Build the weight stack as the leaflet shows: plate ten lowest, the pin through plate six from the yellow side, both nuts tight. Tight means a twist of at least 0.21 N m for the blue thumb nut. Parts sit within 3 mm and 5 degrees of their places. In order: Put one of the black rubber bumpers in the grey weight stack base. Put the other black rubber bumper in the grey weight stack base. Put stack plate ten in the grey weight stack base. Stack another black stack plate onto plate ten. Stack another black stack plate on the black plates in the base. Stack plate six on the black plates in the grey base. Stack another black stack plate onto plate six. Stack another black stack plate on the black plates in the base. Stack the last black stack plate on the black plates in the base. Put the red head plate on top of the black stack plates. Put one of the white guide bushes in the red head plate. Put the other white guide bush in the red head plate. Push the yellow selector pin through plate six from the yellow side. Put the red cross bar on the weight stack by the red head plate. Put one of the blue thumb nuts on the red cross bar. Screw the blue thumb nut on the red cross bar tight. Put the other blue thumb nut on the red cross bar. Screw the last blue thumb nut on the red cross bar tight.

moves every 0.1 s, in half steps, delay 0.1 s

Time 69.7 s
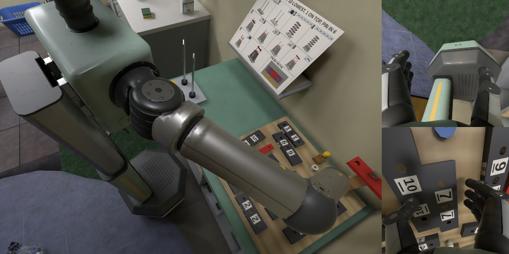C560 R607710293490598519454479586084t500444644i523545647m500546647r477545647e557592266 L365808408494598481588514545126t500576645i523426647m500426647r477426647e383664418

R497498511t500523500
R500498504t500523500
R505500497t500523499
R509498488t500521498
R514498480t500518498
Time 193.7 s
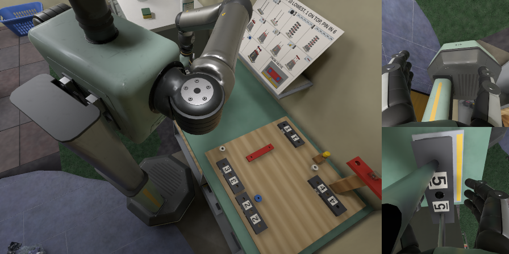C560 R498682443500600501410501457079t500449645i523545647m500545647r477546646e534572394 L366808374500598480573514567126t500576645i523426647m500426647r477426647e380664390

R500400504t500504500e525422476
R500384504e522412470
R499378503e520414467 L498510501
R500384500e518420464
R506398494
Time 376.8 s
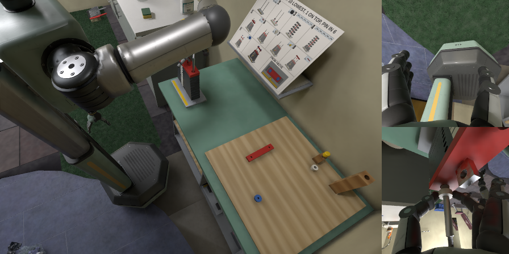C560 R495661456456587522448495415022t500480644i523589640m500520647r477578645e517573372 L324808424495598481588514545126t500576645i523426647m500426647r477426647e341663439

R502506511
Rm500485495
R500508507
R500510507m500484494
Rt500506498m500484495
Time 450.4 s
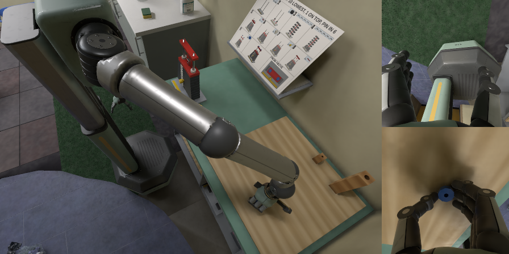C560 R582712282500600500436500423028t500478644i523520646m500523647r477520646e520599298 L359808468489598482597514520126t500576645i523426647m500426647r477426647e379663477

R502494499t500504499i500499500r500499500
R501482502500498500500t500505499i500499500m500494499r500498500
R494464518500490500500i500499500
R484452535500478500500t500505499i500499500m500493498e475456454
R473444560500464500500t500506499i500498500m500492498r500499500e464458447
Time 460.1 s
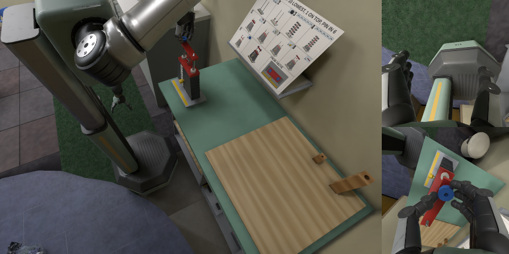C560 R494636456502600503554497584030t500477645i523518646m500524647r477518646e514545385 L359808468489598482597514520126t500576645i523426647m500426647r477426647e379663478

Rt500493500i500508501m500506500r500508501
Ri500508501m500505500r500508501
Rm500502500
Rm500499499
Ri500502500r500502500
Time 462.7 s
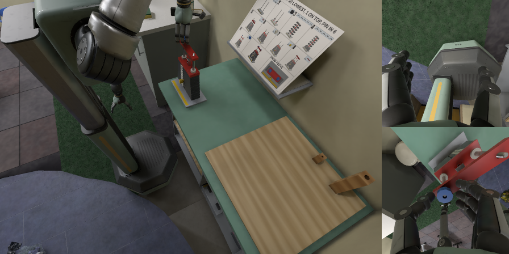C560 R494636457499600497510497401040t500470645i523528647m500528646r477528647e492524391 L359808468489598482597514520126t500576645i523426647m500426647r477426647e379663477

R502502499502384499500e497500502
R501502497500384500500e494498501
R500502496500386500500e496498500
R501502497501382502500e496496500
R501502497501384502500t500502500i500498500m500499500r500498500e491492501
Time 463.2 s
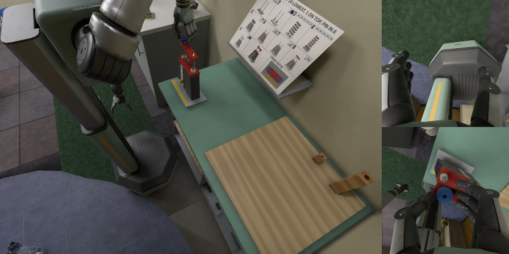C560 R494636457502600498593498462040t500470645i523528647m500528646r477528647e492524390 L359808468489598482597514520126t500576645i523426647m500426647r477426647e379663478

R501502497500384500500t500505500i500495500m500496500r500495500
R500504496500392500500r500495500
R501502497500432500500t500505500i500495500m500496500r500495500
R501502497501474502500t500505500i500495500m500496500r500495500
Rt500505500m500496500
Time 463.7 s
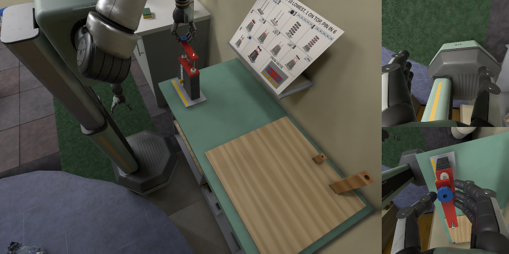C560 R494636457503600500594498534030t500476645i523522647m500523646r477522647e488521391 L359808468489598482597514520126t500576645i523426647m500426647r477426647e379663477

R503502498500510500500t500501500i500499500m500499500r500499500
R502502499499550498500t500505498i500499499r500498499e528518497
R502502499500592500500t500510497i500497499m500497499r500496499
R503502498500612500500t500512495i500496498m500494498r500495498
R504500500499616498500t500511496i500496499m500493498
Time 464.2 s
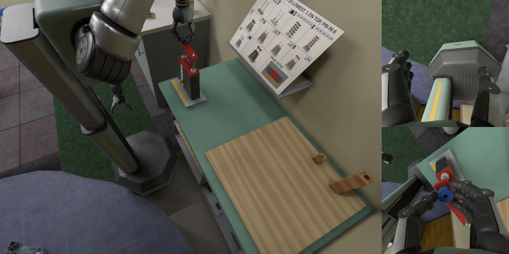C560 R494637457502600499598498479027t500478645i523518646m500523646r477517646e495526390 L359808468489598482597514520126t500576645i523426647m500426647r477426647e379663477

R504500500499618498500
R505500497501618497500i500497500m500493499r500498500
R505500497502620499500m500492498
R505500497500618500500t500510497i500499500
R505500497500618500500
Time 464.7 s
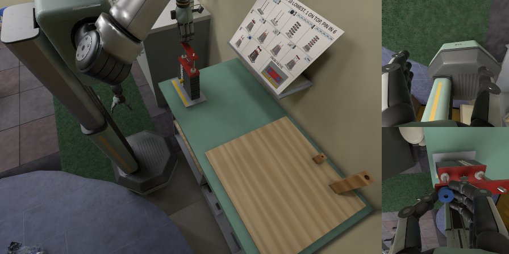C560 R494637457500600498526498403027t500479644i523514645m500523647r477514645e504535389 L359808468489598482597514520126t500576645i523426647m500426647r477426647e379663477

R504500495499618498500t500509497m500493498e516522500
R502498496499618498500t500508498i500501500r500501500
R502498496500618500500t500507498e512514497
R502500496500618500500t500506498i500502500m500494498
R501500495500618500500r500501500
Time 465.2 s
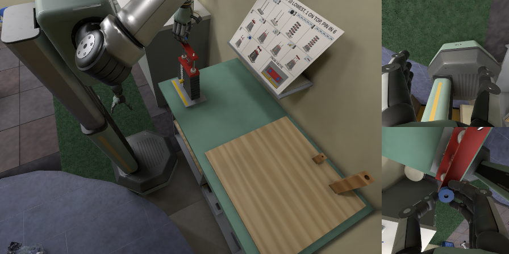C560 R494637457498600499426498433027t500479645i523515645m500523647r477515645e510542388 L359808469489598482597514520126t500576645i523426647m500426647r477426647e379663478

R500498496500618500500t500505499i500501501
R501498497500616500500e507512500
R501500497500616500500t500506498e498496501
R498498497500618500500i500499500m500493498e494492501
R499498498500618500500e496494500
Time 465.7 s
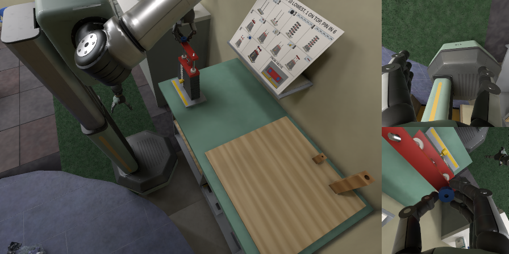C560 R494637456498600501407498536027t500479645i523516646m500523647r477515645e514546386 L359808468489598482597514520126t500576645i523426647m500426647r477426647e379663477

R499498498500618500500t500505499r500500501e495494503
R499498498500616500500i500501500e490486503
R499500498500616500500t500505499e491492505
R499500498500616500500t500505498m500495499r500501500e490490506
R500500500500618500500t500504498m500496499e492494507
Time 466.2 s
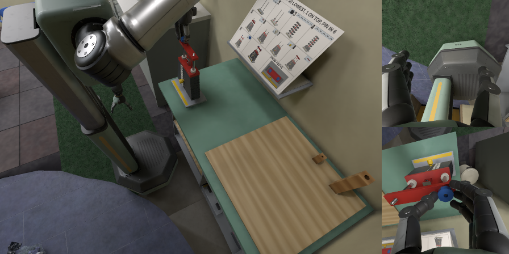C560 R494637456500600502489498599027t500478646i523517646m500522646r477516646e513545386 L359808468489598482597514520126t500576645i523426647m500426647r477426647e379663478

R500500500500618500500t500503499i500501500e489492509
R500500500500610500500t500503499m500498499e491494508
R500500500500570500500t500502500m500499500
Rt500501500m500501500
Rt500501500
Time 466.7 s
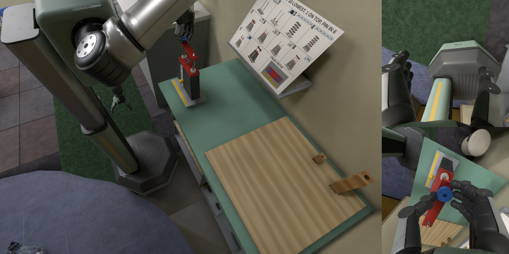C560 R494637457502600501559498581029t500475646i523517646m500522647r477517646e513545387 L359808468489598482597514520126t500576645i523426647m500426647r477426647e379663478

Rt500500499i500501500m500502500r500501500
Rt500500499i500502500m500502500r500502500
R501502497t500498499i500504500m500504500r500504500
R501502497500500500500t500494499i500508500m500507500r500509500
Rt500494499i500508500r500509500
Rt500496500m500503500r500507501
Rt500499500i500504501m500499500
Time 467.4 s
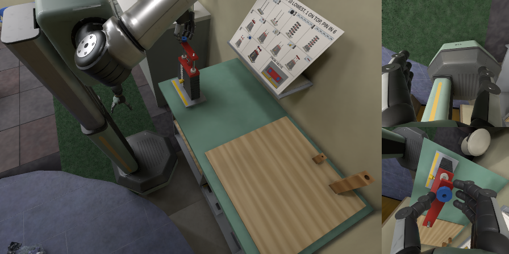C560 R494636457502600501559498581042t500470645i523525646m500530647r477525646e513545387 L359808468489598482597514520126t500576645i523426647m500426647r477426647e379663478

Rt500501500
Rr500501500
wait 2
R501502497500452500500
R501502497500404500500e485472498
R501502497500384500500
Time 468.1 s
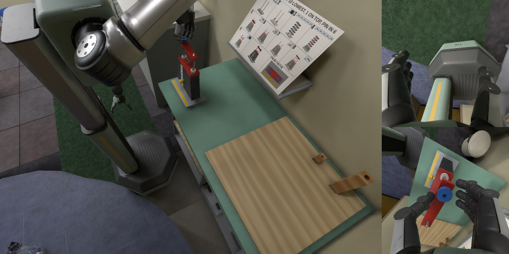C560 R494637457501600502538498592041t500470645i523528647m500528647r477528647e512543387 L359808468489598482597514520126t500576645i523426647m500426647r477426647e379663478

R500502496501382502500
R501502497501382502500e480468498
R502502496500384500500
R501502497500382500500e470466504
R501502497501384502500
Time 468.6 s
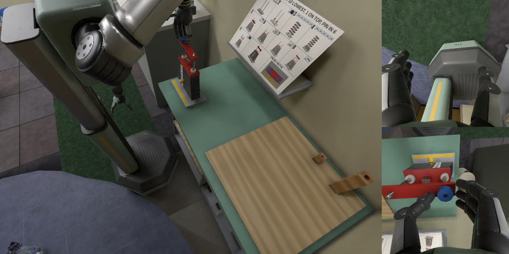C560 R494637457499600502435498576041t500470645i523528647m500528647r477528647e507535386 L359808468489598482597514520126t500576645i523426647m500426647r477426647e379663478

R502502499501384502500
R502502499500382500500e464468510
R501502497500384500500
R501502497501382502500e460468510
R501502497501384502500
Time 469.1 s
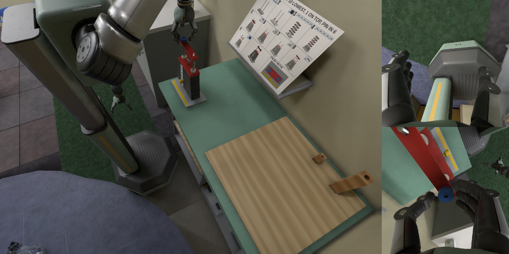C560 R494637457498600500403498477041t500470645i523528647m500528647r477528647e499528388 L359808468489598482597514520126t500576645i523426647m500426647r477426647e379663478

R501502497501384502500
R501504497501384502500e454474513
R501502497503382501500e461478512
R501502497502382499500e485492507
R501502497500384500500e498502504
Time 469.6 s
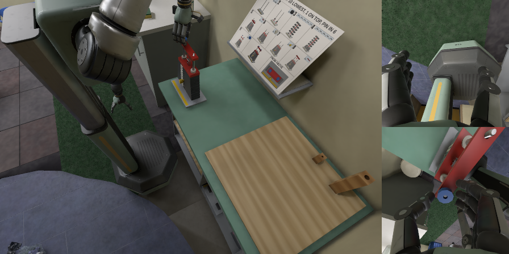C560 R494637457499600498475498403041t500470645i523528647m500528647r477528647e491523391 L359808468489598482597514520126t500576645i523426647m500426647r477426647e379663477

R502502496501384502500e498502504
R502502499501384502500e497498502
R501502497500384500500e494496501
R501502497500382500500e494496501
R501500497501382502500e493494500
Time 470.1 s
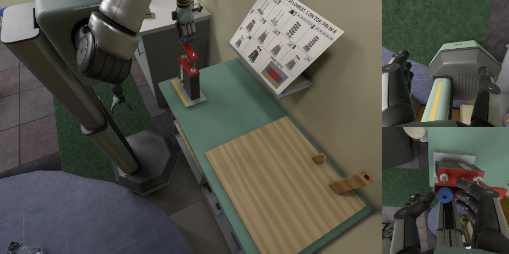C560 R494637457502600497574497433041t500470645i523528647m500528647r477528647e491524391 L359808468489598482597514520126t500576645i523426647m500426647r477426647e379663477

R501502497501382502500t500502500i500498500m500498500r500498500e490492499
R501502497501384502500t500505500i500494500m500495500r500495500e495496499
R501502497500392500500t500505500m500495500r500495500
R501502497500430500500t500505500i500494500m500495500r500495500
Rt500505500i500495500m500495500r500495500
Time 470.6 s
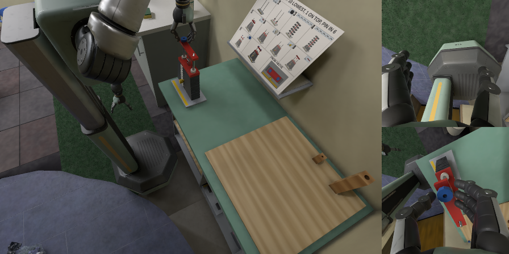C560 R494637457503600500596497529033t500474645i523523647m500524647r477524647e488522391 L359808468489598482597514520126t500576645i523426647m500426647r477426647e379663478

R501502497501496502500t500501500i500499500m500499500r500499500
R502502499501508502500t500506498i500497499m500497499r500498499
R502502499500550500500t500510496i500496498m500495498r500496498e528518497
R502502499499592498500t500513496i500494498m500493498r500494498
R502500499500614500500
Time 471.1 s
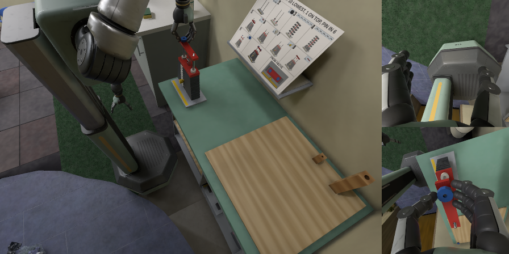C560 R494637456502600499600498509027t500478644i523518646m500522647r477519645e494525390 L359808468489598482597514520126t500576645i523426647m500426647r477426647e379663478

R504500500501618497500i500496499m500492498
R504500500499616498500m500491498r500498500
R506500499500616500500
R506500499502618499500i500499500
R505500497499618498500t500509497
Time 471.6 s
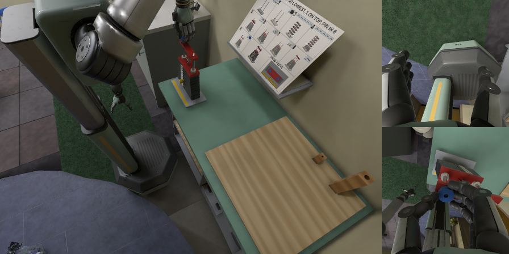C560 R494637457500600498555498417027t500479644i523514644m500523647r477515645e503533389 L359808468489598482597514520126t500576645i523426647m500426647r477426647e379663478

R505500497499618498500t500508498i500501501r500501501
R505500497500618500500t500507498m500492498
R504500495500618500500e517520497
R502500496500618500500t500506498i500501500m500494498r500501500
R502500496499618498500t500505498i500502500r500501500
